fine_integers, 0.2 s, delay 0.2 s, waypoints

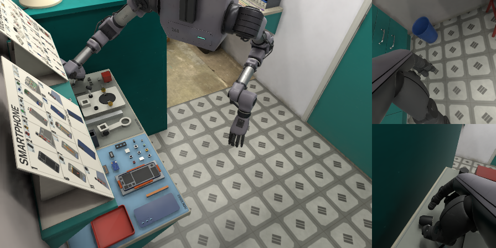R 168 -668 885, -14 -49 -86, -89 44 -11, 18, tips 15 24 124, 22 69 126, 5 44 69, -12 42 61, -27 38 56. L 82 305 826, -33 10 -94, -94 8 34, 96, tips 15 12 123, 26 -105 124, 5 -106 125, -16 -106 122, -40 -102 103. Base. Camera 1025 418 1857, -63 -27 -73, -44 90 5
16776,-66831,88514,13938,-23277,5050,1788,1536,2381,12435,2244,6908,12567,500,4429,6891,-1154,4153,6103,-2721,3808,5593,8215,30494,82559,19708,-21632,-4516,9600,1502,1199,12308,2592,-10544,12443,500,-10621,12530,-1612,-10635,12168,-3973,-10203,10318,0,0,0

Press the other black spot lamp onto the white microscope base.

16771,-66753,88654,13905,-23315,5064,1846,1584,2326,12434,2281,6944,12567,500,4384,7317,-1155,4033,6487,-2750,3729,5921,8227,30497,82522,19710,-21635,-4517,9600,1501,1198,12309,2592,-10544,12443,500,-10621,12530,-1612,-10635,12168,-3973,-10203,10318,6,15,-1
